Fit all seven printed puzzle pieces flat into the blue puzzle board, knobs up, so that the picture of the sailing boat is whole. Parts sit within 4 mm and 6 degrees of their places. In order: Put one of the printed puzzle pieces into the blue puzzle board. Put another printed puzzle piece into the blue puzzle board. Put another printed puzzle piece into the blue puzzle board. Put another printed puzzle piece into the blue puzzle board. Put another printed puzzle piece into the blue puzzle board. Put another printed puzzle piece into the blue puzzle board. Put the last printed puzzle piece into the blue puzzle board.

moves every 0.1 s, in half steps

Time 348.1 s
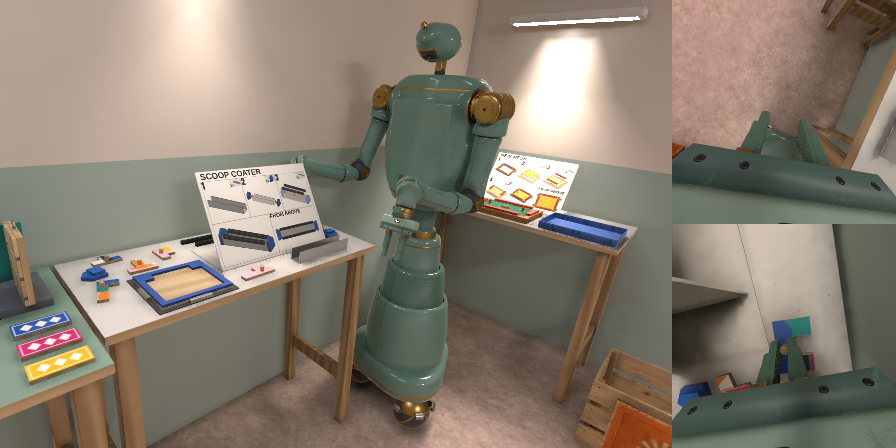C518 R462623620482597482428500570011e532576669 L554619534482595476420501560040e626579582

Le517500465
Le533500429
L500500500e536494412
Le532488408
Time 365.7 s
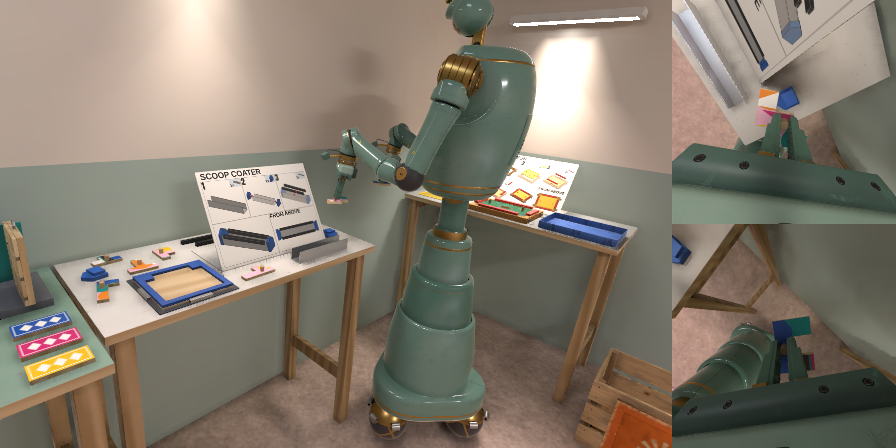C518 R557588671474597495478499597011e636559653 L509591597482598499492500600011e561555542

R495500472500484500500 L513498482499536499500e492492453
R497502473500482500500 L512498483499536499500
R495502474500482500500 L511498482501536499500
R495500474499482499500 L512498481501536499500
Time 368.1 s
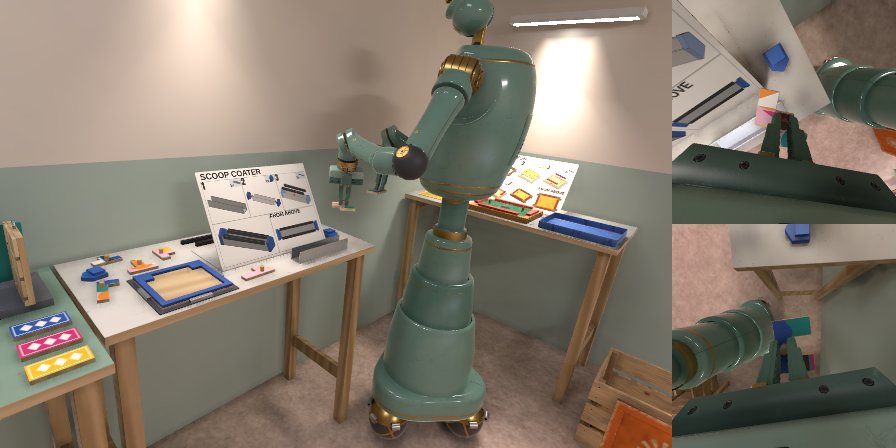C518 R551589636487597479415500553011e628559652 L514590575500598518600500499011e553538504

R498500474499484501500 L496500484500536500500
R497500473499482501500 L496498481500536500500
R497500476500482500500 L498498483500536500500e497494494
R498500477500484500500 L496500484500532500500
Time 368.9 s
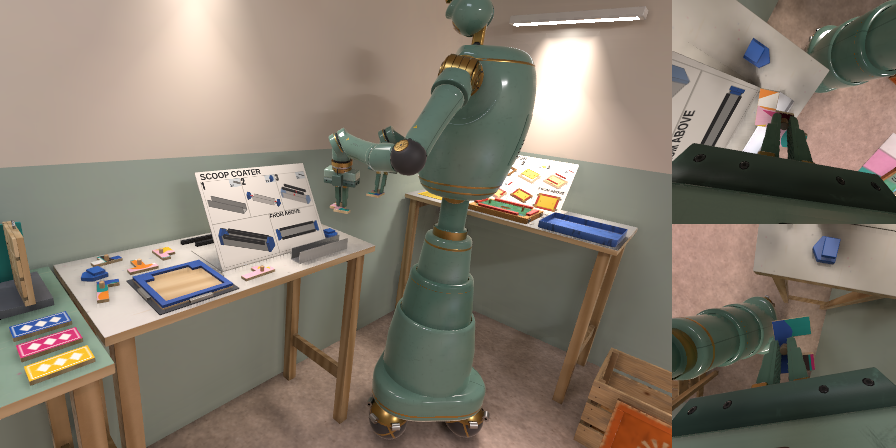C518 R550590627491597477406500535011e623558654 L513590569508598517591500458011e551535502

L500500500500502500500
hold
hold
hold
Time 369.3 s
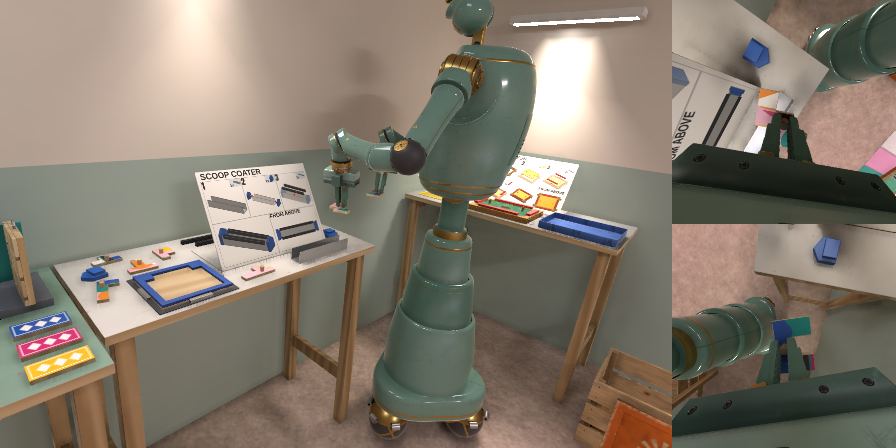C518 R550590627491597476406500535011e623558655 L512590569508598516590500457011e550535502

B498502499
B495506496
B492511493
L502498496 B488515491
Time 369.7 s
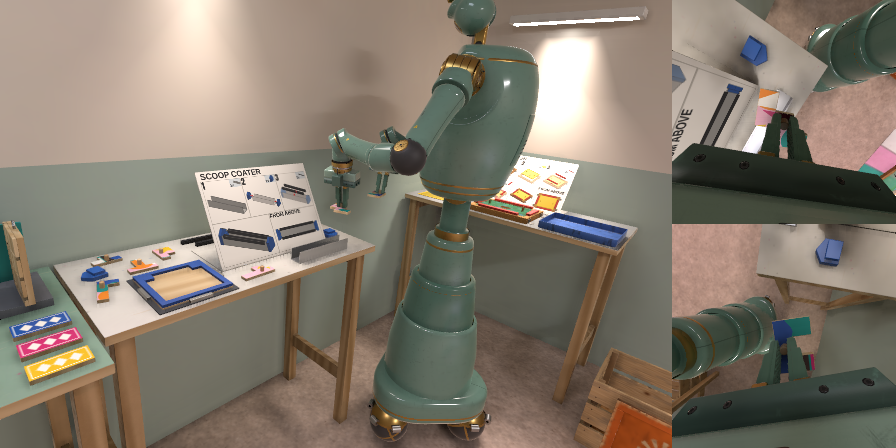C518 R551590625490597476407500536011e624558652 L513590567508598516590500456011e550535499

B485519489
B482523486
B480526484
B478529483
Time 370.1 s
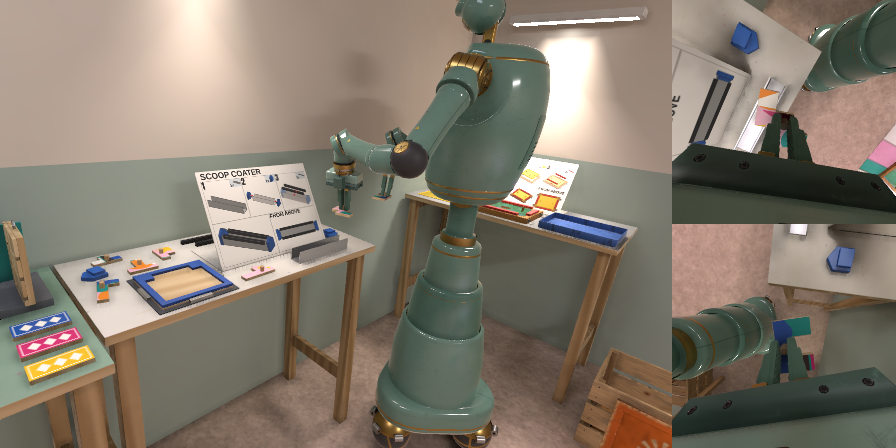C518 R556590615489597477409500540011e629558640 L515590559509598516588500452011e549535490

B476531482
B475533481
B474534480
B474533480
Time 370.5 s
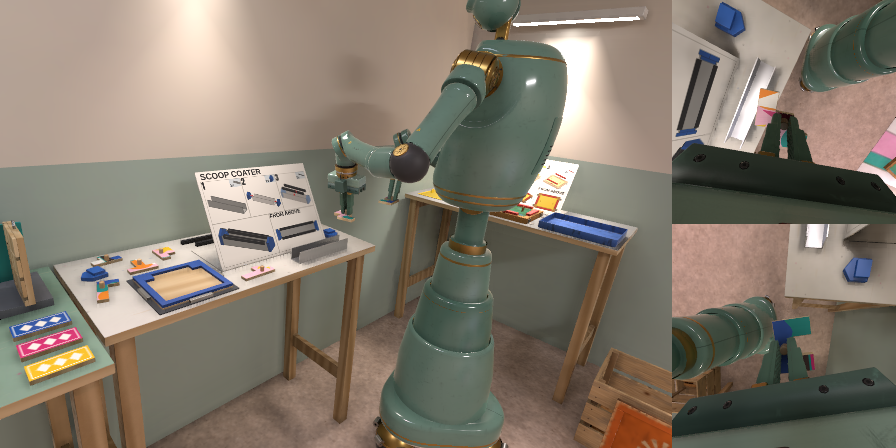C518 R561590600488597478411500546011e636558622 L517590547510598515585500447011e547535477

B474533480
B475532481
B477530482
B479528484
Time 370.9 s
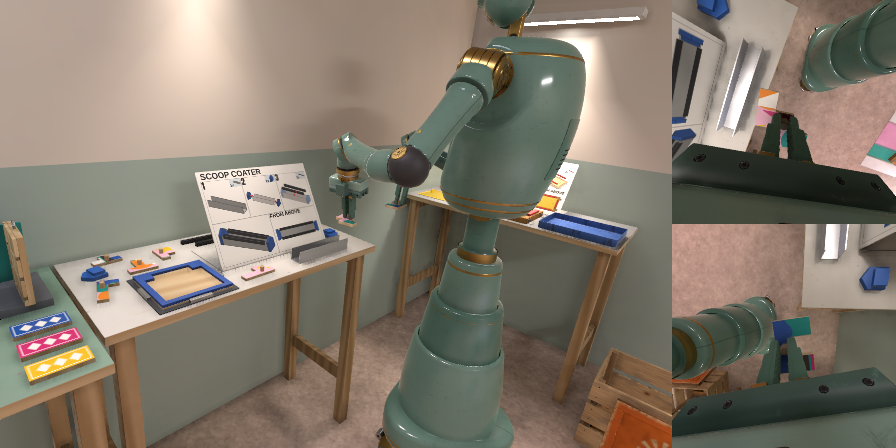C518 R565590587487597478414500551011e641558604 L518590536511598515582500442011e544535464

B481525485
B483521487
B486518490
B489514492
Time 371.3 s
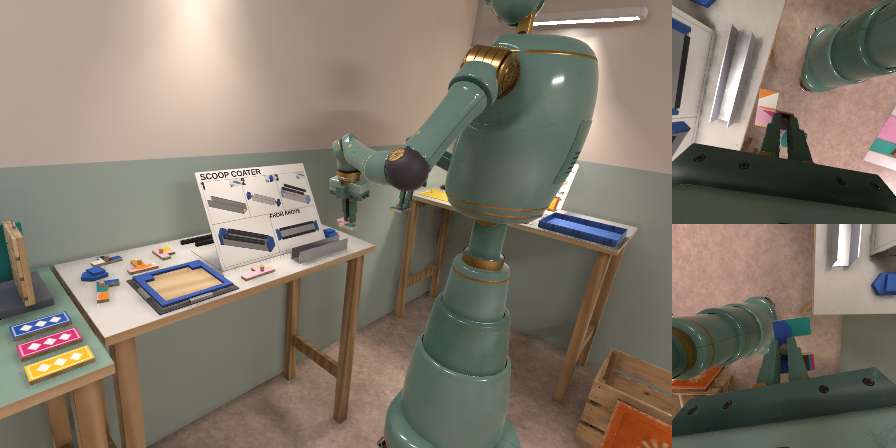C518 R567590578486597479416499554011e644558591 L518590529511598515580500439011e542535456

R500500500 B493509494
hold
B499503499
B500505499
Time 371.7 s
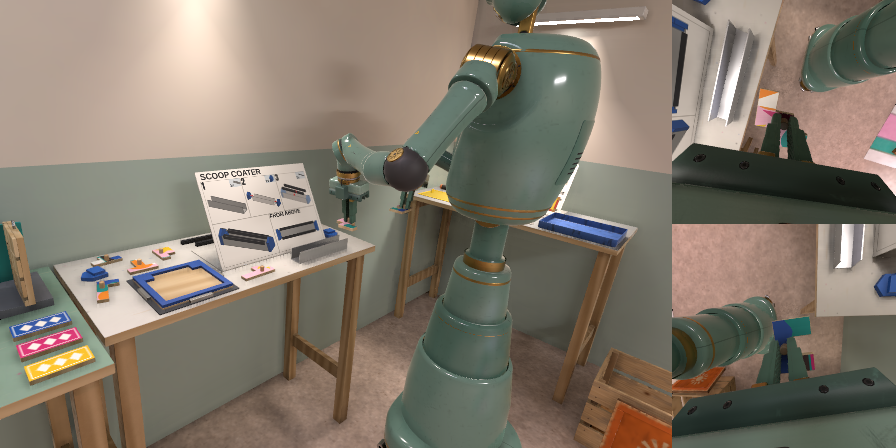C518 R567590576486597479416500554011e644558588 L518590528511598514579500439011e541535453

B501509499
B502514498
B503519497
B503524497
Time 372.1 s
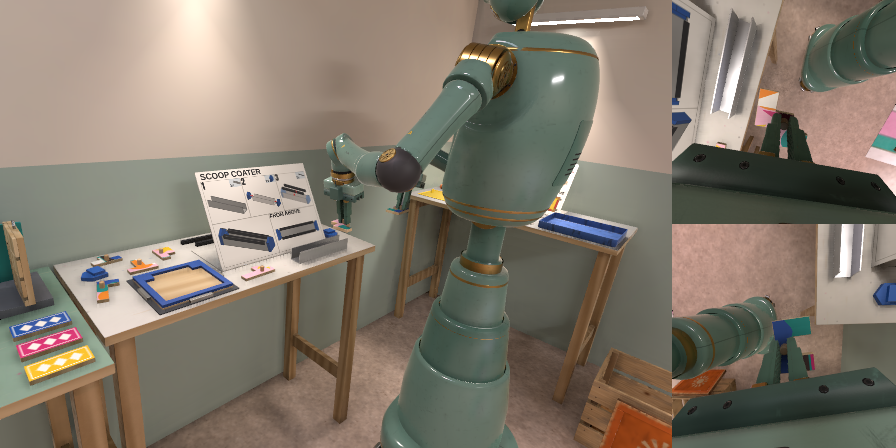C518 R563590572486597479416500555011e641558583 L513590523511598514579500438011e536535450

B503528496
B504532495
B505536495
B505540494
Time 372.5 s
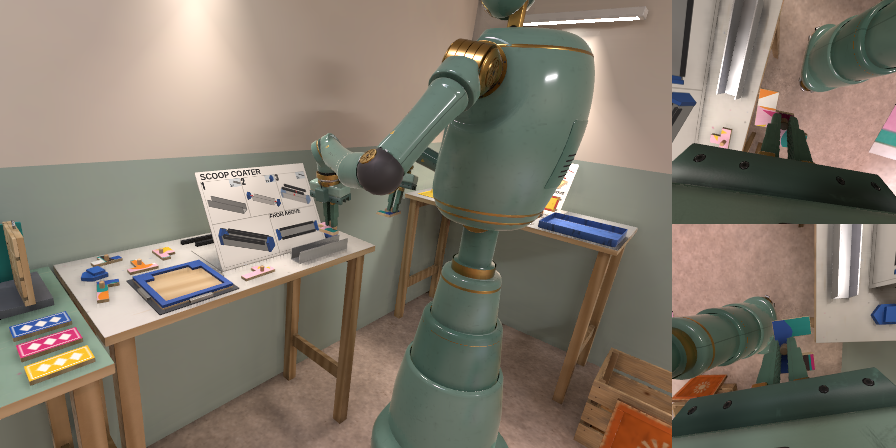C518 R553590562485597479417500556011e632558573 L503590514511598514578500437011e525535441

B505543494
B506545493
B506548493
B506550493
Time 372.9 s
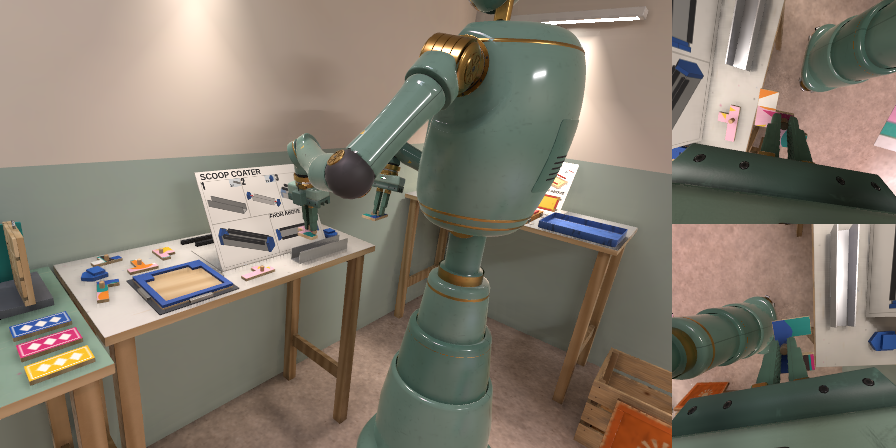C518 R540590549485597479418500558011e619558559 L489590502512598514576500435011e510535429

B506552492
B507554492
B507554492
B507554492
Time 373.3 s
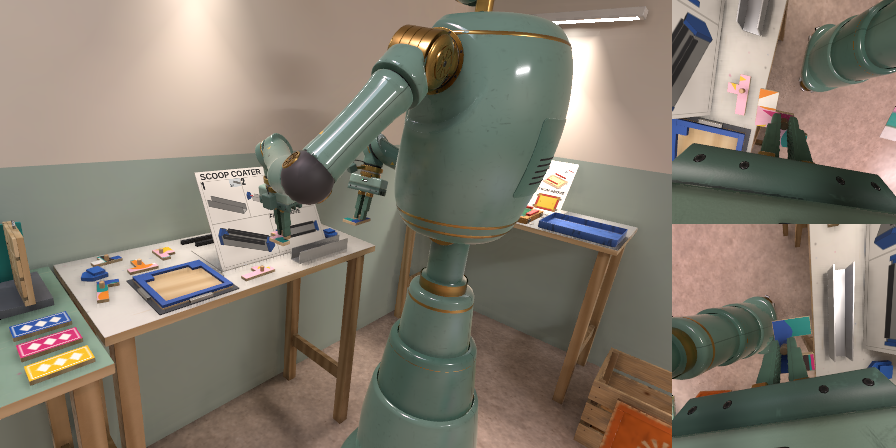C518 R524590534485597480420500560011e604558543 L472590489512598514575500434011e492535415

B507555492
B507555492
B506554492
B506552492
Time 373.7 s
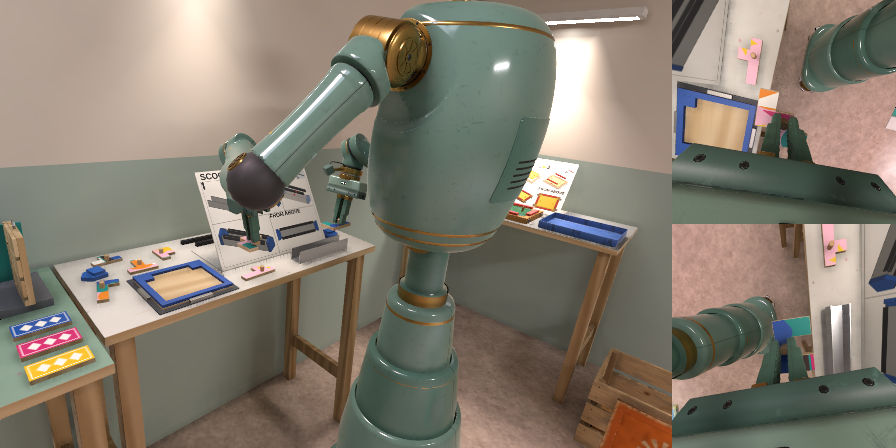C518 R507590519484597480421500562011e587558526 L454590475513598513573500432011e472535401

B507551492
B506549493
B505546493
B506544493
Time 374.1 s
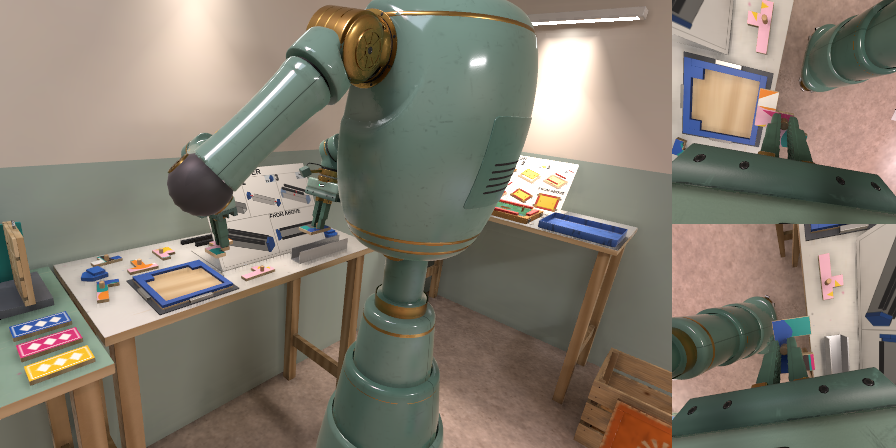C518 R493590507484597481423500563011e573558511 L439590464513598513572500430011e455535389

B505541494
B504537495
B504533495
B504530495
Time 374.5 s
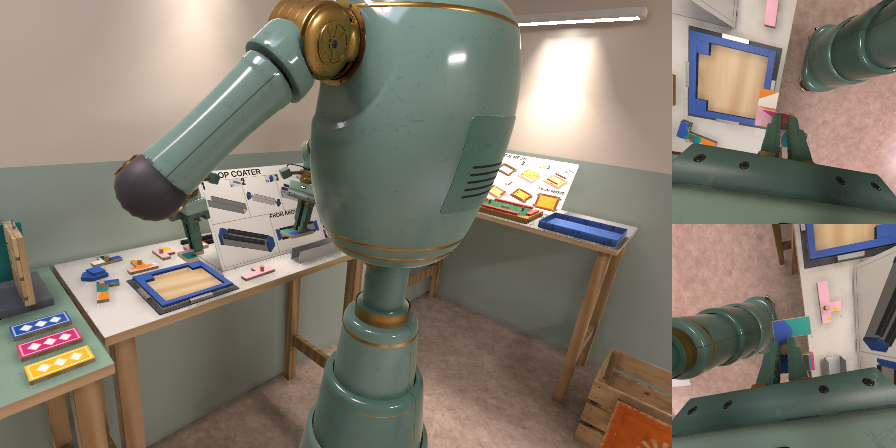C518 R482590498483597481424500565011e561558500 L427590456513598513570500429011e441535380

B503526496
B503521497
B502516498
B501512499
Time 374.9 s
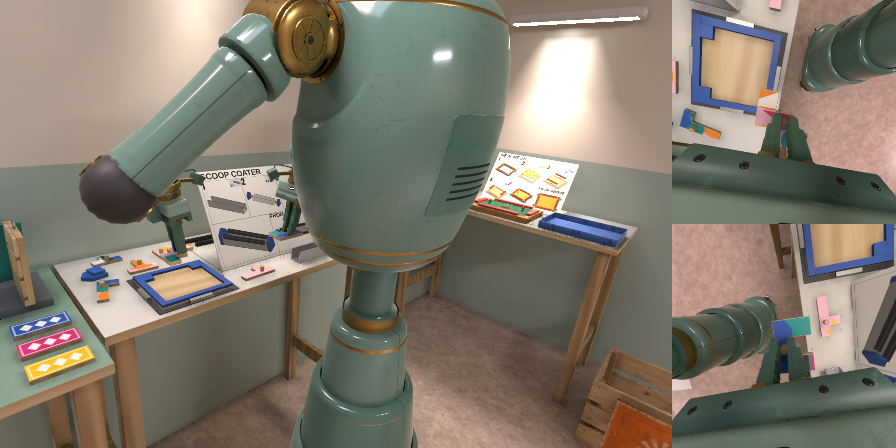C518 R475590493483597481424500565011e554558494 L420590452513598513570500429011e433535375

B501507499
hold
B504505500
B510511500
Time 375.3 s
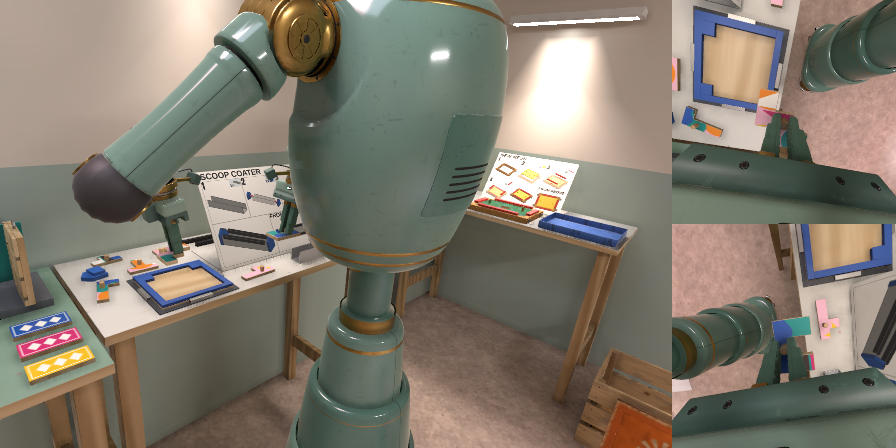C518 R473590492483597481424499565011e552558493 L418589451513598513570500428011e430535374

B517518500
B522524500
B526529500
B528532500
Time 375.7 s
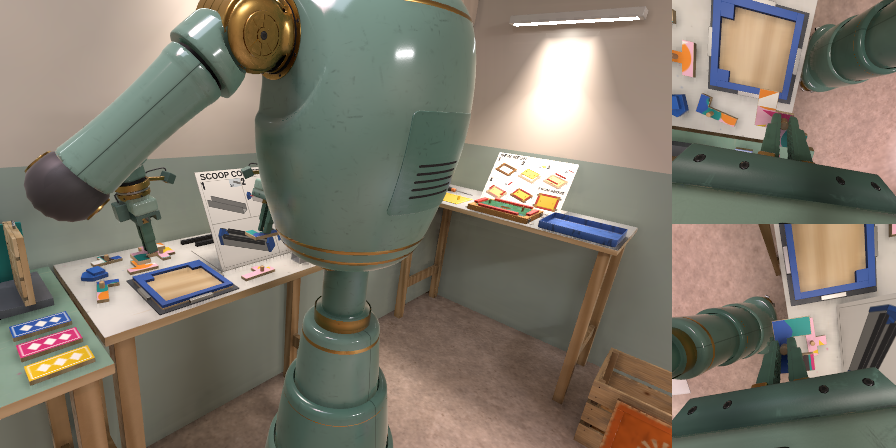C518 R458590491483597481424500565011e538558492 L403590450513598513570500428011e417535373

B530533499
B530532499
B527530500
B524527500
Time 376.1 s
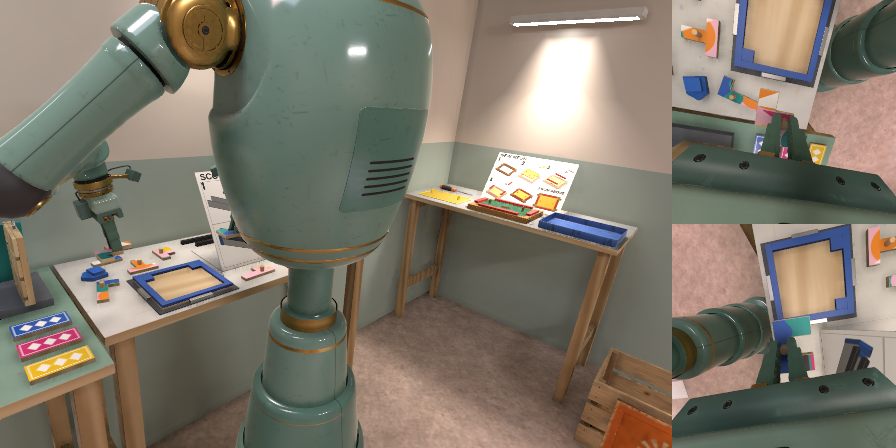C518 R439590491483597481424500565011e520558491 L384590449513598513570500428011e398535372

B520522500
B514515500
B507508500
hold
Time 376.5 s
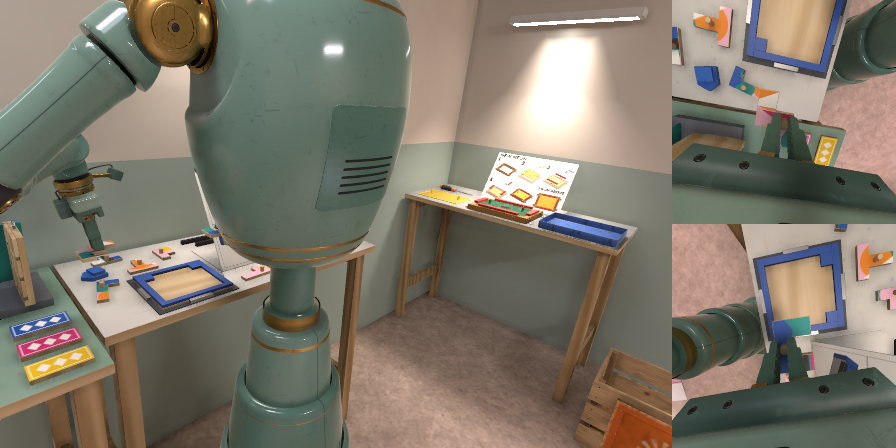C518 R432590490483597481424500565011e510558491 L377590449513598513570500428011e389535372

hold
hold
hold
hold
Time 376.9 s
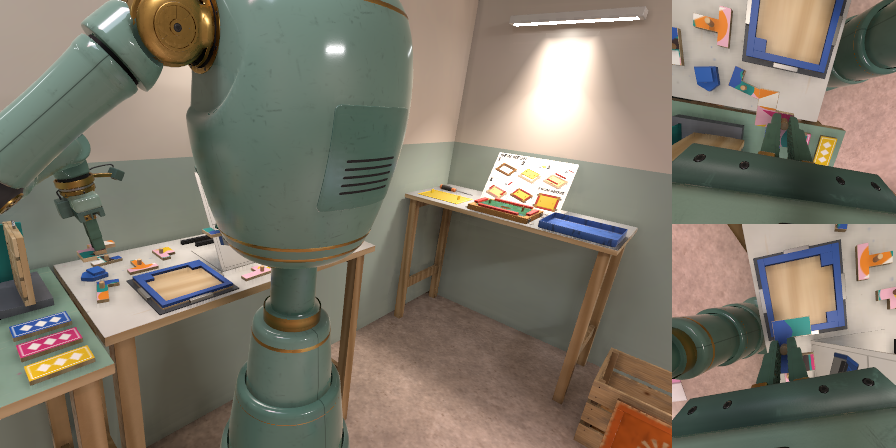C518 R432590490483597481424500565011e510558490 L377590449513598513570500428011e389535372

R499502496
R493508490
R485514481
R478520474
